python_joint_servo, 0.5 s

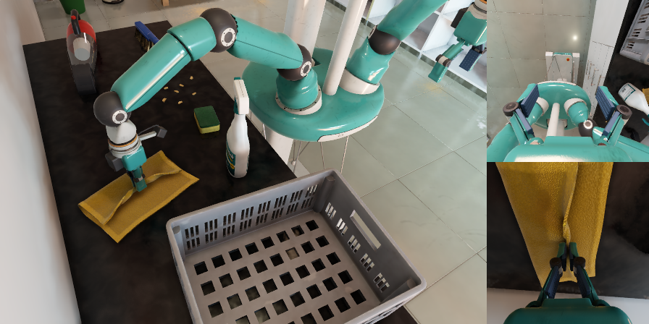R joints 78 33 63 1 65 -8, 185 -742 47, 8 3 -100, 94 32 9, 4. L joints -46 41 48 -14 105 44, 433 -68 345, 0 0 -100, 0 -100 0, 96. Torso joints 587. Camera 733 -787 715, -55 36 -75, 49 87 6
right.servo_j([1.359, 0.579, 1.096, 0.017, 1.133, -0.135])
right.gripper.move(0.004)
left.servo_j([-0.796, 0.720, 0.836, -0.252, 1.831, 0.762])
left.gripper.move(0.096)
torso.move(0.587)

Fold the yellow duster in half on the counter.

right.servo_j([1.268, 0.570, 1.150, 0.048, 1.089, -0.065])
right.gripper.move(0.000)
